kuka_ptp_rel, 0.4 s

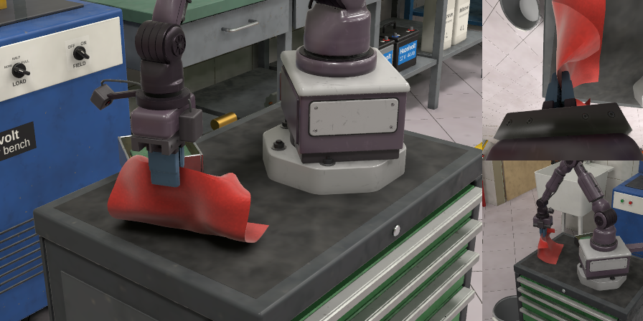R joints -32 37 12 114 -15 31 78, 277 251 976, 0 0 -100, -41 -91 0, 3. Camera 262 1233 1426, -8 -91 -40, -100 9 -1

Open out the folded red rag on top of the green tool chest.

PTP_REL {A1 -5.72, A2 -3.38, A3 -1.79, A4 -7.56, A5 5.38, A6 10.19, A7 12.64}
GRIP(5.5)
